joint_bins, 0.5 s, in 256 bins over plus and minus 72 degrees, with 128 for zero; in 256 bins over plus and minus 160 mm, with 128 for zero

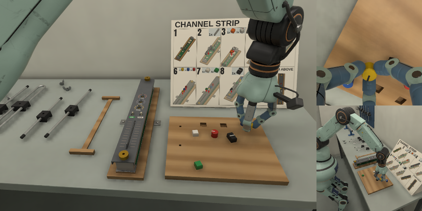R joints 29 39 90 5 44 -142, 468 -274 49, 0 0 -100, -33 95 0, 12, tips 0 -14 146, 13 8 145, -11 6 146. Torso joints 280. Base. Camera -8 -226 404, 76 34 -56, 38 -92 -5

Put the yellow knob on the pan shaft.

115 117 143 126 123 149 0 128 128 128 128 128 128 128 128 128 128 128 128 128
